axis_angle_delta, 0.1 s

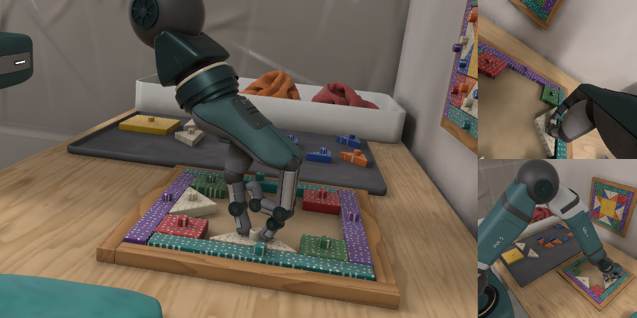R 578 -193 825, 2 0 -100, 92 -39 2, 4, tips 15 32 124, 16 58 126, 6 43 74. Base. Camera 586 -661 1033, -7 96 -28, 99 10 9

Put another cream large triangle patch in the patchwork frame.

position: 0.0 0.0 -0.1; gripper: 0.0; thumb: 0.0 0.3 0.0; index: 0.0 -0.3 0.0; middle: 0.0 0.0 0.0
base: 0.0 0.0 0.0
